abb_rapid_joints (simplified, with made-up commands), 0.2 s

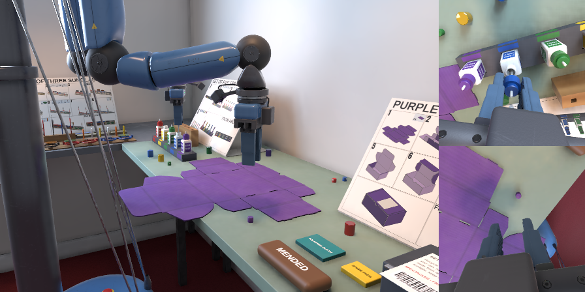R joints 37 -5 105 0 -100 13, 337 -412 147, 0 0 -100, -77 -64 0, 30. L joints -2 -5 102 0 -97 156, 402 203 128, 0 0 -100, 45 89 0, 23. Torso joints 793. Base. Camera -81 -1070 366, 44 86 -24, 89 -46 -1
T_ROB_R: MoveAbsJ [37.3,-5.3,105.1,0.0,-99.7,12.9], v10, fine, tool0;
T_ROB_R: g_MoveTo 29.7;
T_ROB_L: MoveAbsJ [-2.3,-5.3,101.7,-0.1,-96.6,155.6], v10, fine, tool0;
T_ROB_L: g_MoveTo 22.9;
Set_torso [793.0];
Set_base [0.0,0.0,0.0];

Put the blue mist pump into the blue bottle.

T_ROB_L: MoveAbsJ [-2.3,-5.4,101.1,-0.1,-95.7,155.6], v30, fine, tool0;
T_ROB_L: g_MoveTo 0.0;
Set_base [0.0,0.2,0.0];
